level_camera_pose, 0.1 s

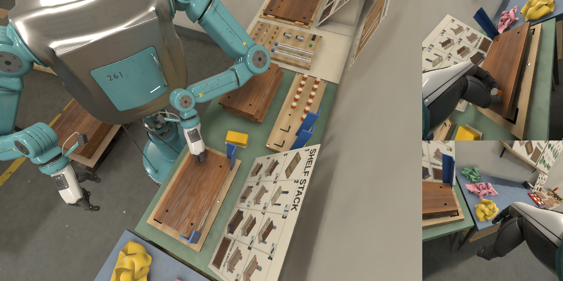R -387 628 147, 17 98 6, 18 3 -98, 47, tips 15 4 124, 15 89 126, 6 44 74. L -98 726 310, -1 100 0, -39 0 92, 12, tips 16 -32 125, 24 -60 125, 6 -58 125. Base. Camera 808, -6 89 45, 100 6 0
R403657287517598506518503402047t500500500i500500500m500500500 L476682327499600500461500592012t500500500i500500500m500500500 B500500500

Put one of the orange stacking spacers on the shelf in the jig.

Ri500499500m500500499 Lt500501500i500500499m500499500
